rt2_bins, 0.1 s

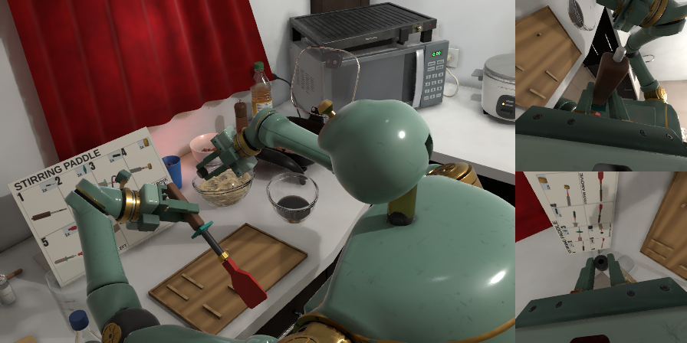R 625 -173 1178, 73 37 -57, -58 -10 -81, 24. L 516 -7 1191, -39 -79 -47, -63 -14 76, 26. Base. Camera -174 564 1801, 56 -65 -51, -79 -61 -8

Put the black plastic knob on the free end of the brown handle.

0 128 130 133 142 132 122 255 128 128 128 128 128 128 255 128 128 128
